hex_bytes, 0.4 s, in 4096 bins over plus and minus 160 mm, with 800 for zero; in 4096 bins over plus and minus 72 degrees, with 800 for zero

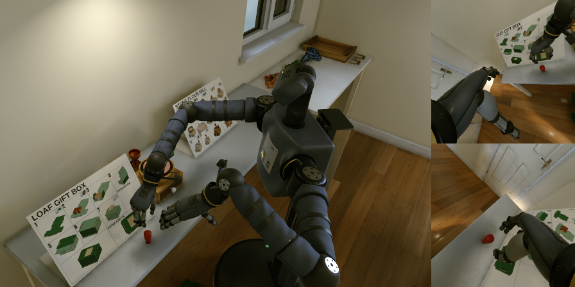R -190 1029 851, 0 100 0, -42 0 -91, 48, tips 15 15 124, 24 79 126, 7 79 126, -10 40 66, -21 39 59. L -25 817 663, 0 100 0, 100 0 -1, 96, tips 15 28 114, 21 -121 114, 4 -122 115, -13 -122 112, -29 -118 91. Base. Camera 1954, 4 61 79, 100 -7 0

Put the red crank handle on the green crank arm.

84E8AD8DE8028017AE7EA800800800800800800800800800800800800800800800800800800800800800000800800800800800800800800800800800800800800800800800800
